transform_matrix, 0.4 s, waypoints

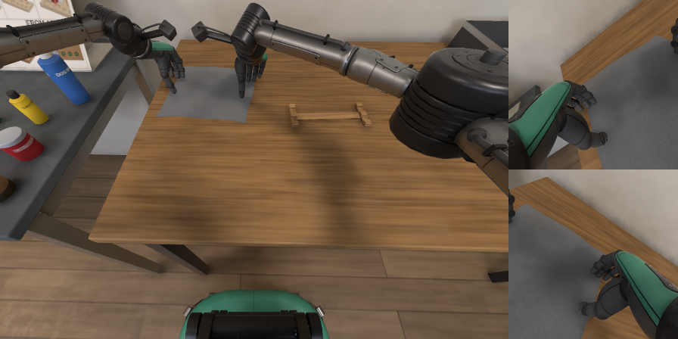R 717 30 29, 4 10 -99, 99 -10 3, 56, tips 15 11 124, 21 82 126, 4 82 126, -12 83 122, -28 85 109. L 736 230 29, 2 -11 -99, -99 10 -3, 56, tips 15 -11 125, 21 -82 125, 4 -82 126, -13 -82 122, -27 -85 110. Base. Head 0 43. Camera 180 0 389, 55 0 -83, 0 -100 0
right matrix: 0.100 0.994 0.043 0.717 0.990 -0.104 0.099 0.030 0.103 0.032 -0.994 0.029; gripper: 0.056; thumb: 0.015 0.011 0.124; index: 0.021 0.082 0.126; middle: 0.004 0.082 0.126; ring: -0.012 0.083 0.122; little: -0.028 0.085 0.109
left matrix: -0.101 -0.995 0.023 0.736 -0.989 0.098 -0.107 0.230 0.104 -0.034 -0.994 0.029; gripper: 0.056; thumb: 0.015 -0.011 0.125; index: 0.021 -0.082 0.125; middle: 0.004 -0.082 0.126; ring: -0.013 -0.082 0.122; little: -0.027 -0.085 0.110
base: 0.000 0.000 0.000
head: -0.001 0.749

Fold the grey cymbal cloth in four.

right matrix: 0.101 0.994 0.032 0.717 0.992 -0.103 0.075 0.030 0.078 0.025 -0.997 0.013
left matrix: -0.100 -0.995 0.000 0.737 -0.992 0.100 -0.079 0.228 0.078 -0.008 -0.997 0.013
